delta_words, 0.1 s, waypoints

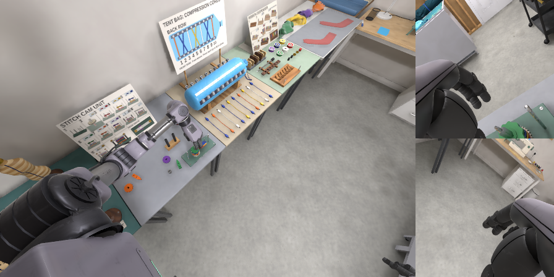R 509 587 -156, 0 100 0, 71 0 71, 96, tips 15 -12 123, 26 105 124, 5 106 125, -16 106 122, -40 102 103. L -81 762 374, 0 100 -1, -72 1 69, 53, tips 15 -13 124, 24 -81 125, 5 -81 125, -11 -40 66, -27 -37 59. Base. Head 45 62. Camera 916, 0 88 47, 100 0 0

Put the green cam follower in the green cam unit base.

R down 1 near 1 tipaway 0 L left 17 up 5 near 13 ccw 7 close 7t501496500i500502500m500503500r500500500l500500500 B500500500 E501499
